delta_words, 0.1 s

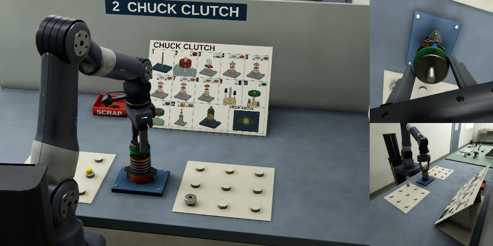R -132 874 1520, 0 100 0, -37 0 93, 59. Base. Camera 1012, 0 47 88, 100 0 0

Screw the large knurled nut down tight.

R left 1 up 1 near 1 ccw 3 B500500500
